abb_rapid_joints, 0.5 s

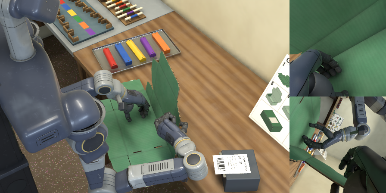R joints 0 9 32 97 85 -110 -156, 429 -135 148, 75 64 -18, -63 77 10, 17, tips 17 24 107, 17 70 108, 6 44 74, -10 40 66, -22 39 60. L joints 27 -3 -57 114 -14 -79 19, 388 52 18, -3 0 -100, -99 15 3, 40, tips 15 -19 125, 21 -74 125, 4 -75 125, -12 -75 122, -28 -77 109. Torso joints 595. Base. Camera -173 -942 1259, 37 61 -70, 84 -55 -3
T_ROB_R: MoveAbsJ [-0.3,9.0,31.7,96.5,85.3,-110.4,-155.8], vmax, fine, tool0;
T_ROB_R: g_MoveTo 17.4;
T_ROB_R: Set_thumb [17.4,24.4,106.6];
T_ROB_R: Set_index [16.8,70.0,108.0];
T_ROB_R: Set_middle [5.9,43.5,74.1];
T_ROB_R: Set_ring [-10.0,40.2,66.1];
T_ROB_R: Set_little [-21.6,39.2,59.8];
T_ROB_L: MoveAbsJ [26.7,-2.9,-56.6,113.9,-14.0,-79.1,18.9], vmax, fine, tool0;
T_ROB_L: g_MoveTo 40.1;
T_ROB_L: Set_thumb [15.1,-19.1,124.6];
T_ROB_L: Set_index [20.9,-73.7,125.3];
T_ROB_L: Set_middle [4.0,-74.7,125.3];
T_ROB_L: Set_ring [-12.3,-74.8,121.7];
T_ROB_L: Set_little [-27.8,-76.9,109.3];
Set_torso [594.9];
Set_base [0.0,0.0,0.0];

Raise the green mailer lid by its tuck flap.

T_ROB_R: MoveAbsJ [-0.1,12.5,30.9,95.0,79.3,-107.2,-148.1], vmax, fine, tool0;
T_ROB_R: g_MoveTo 17.1;
T_ROB_R: Set_thumb [16.4,24.4,106.6];
T_ROB_R: Set_index [16.9,69.3,107.7];
T_ROB_R: Set_middle [5.9,43.5,74.2];
T_ROB_R: Set_ring [-10.1,40.4,65.8];
T_ROB_R: Set_little [-20.8,38.8,59.2];
T_ROB_L: MoveAbsJ [26.7,-2.2,-56.8,112.5,-13.6,-79.5,19.5], vmax, fine, tool0;
T_ROB_L: g_MoveTo 47.8;
T_ROB_L: Set_thumb [15.2,-18.9,124.8];
T_ROB_L: Set_index [22.0,-87.7,125.3];
T_ROB_L: Set_middle [4.1,-76.2,126.3];
T_ROB_L: Set_ring [-12.4,-75.0,121.8];
T_ROB_L: Set_little [-27.8,-77.7,109.2];
Set_base [-0.2,-0.2,0.0];
